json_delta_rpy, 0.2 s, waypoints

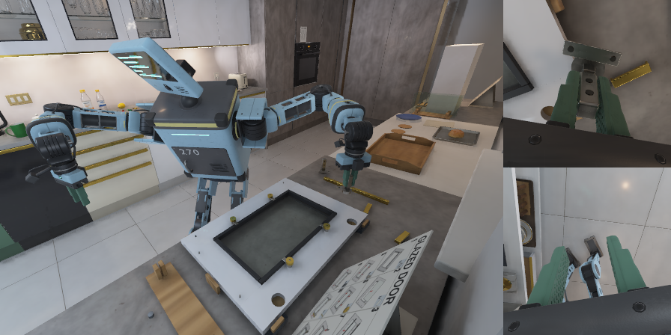R 474 -301 164, 0 0 -100, -26 -97 0, 40. L 178 639 127, 0 0 -100, -34 94 0, 17. Base. Camera 978 446 610, -86 -21 -47, -21 98 -5

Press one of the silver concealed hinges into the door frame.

{"right": {"position": {"x": -0.1, "y": -0.2, "z": -0.4}}, "left": {"position": {"x": 34.1, "y": 2.1, "z": -1.0}, "rotation": {"roll": 0.0, "pitch": 0.0, "yaw": 8.5}, "grip": 0.00}, "base": {"forward": -0.2, "left": 0.1, "turn_left": 0.0}}
